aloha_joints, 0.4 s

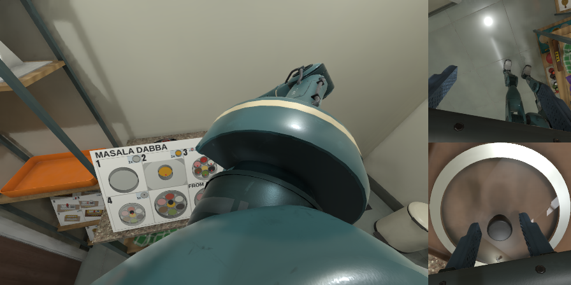R joints 80 103 -124 74 -72 48 -125, 168 -691 881, 1 -1 -100, -100 3 -1, 52. L joints -26 133 34 94 128 -87 26, 439 330 1263, 0 0 -100, 0 -100 0, 110. Torso joints 507. Base. Head -66 43. Camera 63 -76 1440, 30 -67 -68, -91 -41 0
[-0.457, 2.324, 0.595, 1.647, 2.231, -1.526, 0.455, 1.00, 1.388, 1.802, -2.164, 1.287, -1.260, 0.844, -2.181, 0.48, 0.507, 0.000, 0.000, 0.000, -1.152, 0.750]

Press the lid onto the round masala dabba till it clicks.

[-0.457, 2.325, 0.595, 1.646, 2.231, -1.526, 0.455, 1.00, 1.387, 1.788, -2.185, 1.277, -1.241, 0.824, -2.187, 0.48, 0.507, 0.000, 0.000, 0.000, -1.149, 0.750]
